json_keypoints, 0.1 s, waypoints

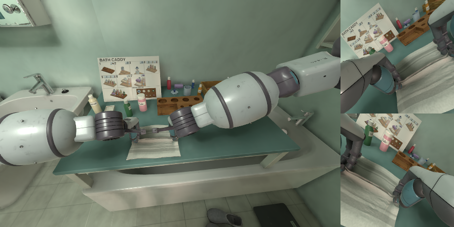R 633 -65 25, 2 0 -100, 100 -4 2, 0, tips 20 46 153, 30 64 155, 6 63 154. L 638 129 24, 2 0 -100, -100 4 -2, 0, tips 22 -46 153, 30 -67 155, 6 -65 154. Base. Head -6 41. Camera 238 -8 528, 75 -7 -66, -10 -100 0
{"right": {"points": [630.9, -65.8, 144.9, 623.2, -65.1, 24.8, 643.1, -65.8, 25.1], "thumb": [19.9, 45.9, 153.4], "index": [29.6, 64.3, 155.3], "middle": [6.1, 62.5, 153.6]}, "left": {"points": [635.6, 129.0, 144.5, 627.6, 128.9, 24.3, 647.6, 128.2, 24.7], "thumb": [22.0, -45.9, 153.4], "index": [30.1, -66.8, 155.1], "middle": [5.8, -65.2, 154.3]}, "base": [0.0, 0.0, 0.000], "head": [-0.099, 0.722]}

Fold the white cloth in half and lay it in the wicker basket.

{"right": {"points": [631.4, -66.5, 144.4, 623.5, -66.2, 24.3, 643.5, -66.9, 24.6], "thumb": [25.8, 81.3, 137.9], "index": [28.0, 40.7, 143.4], "middle": [6.9, 53.4, 148.3]}, "left": {"points": [636.6, 128.9, 143.9, 628.6, 129.0, 23.8, 648.6, 128.3, 24.1], "thumb": [25.7, -81.1, 137.7], "index": [28.4, -43.2, 144.2], "middle": [6.7, -53.9, 148.5]}, "base": [-0.1, 0.3, 0.000], "head": [-0.106, 0.719]}
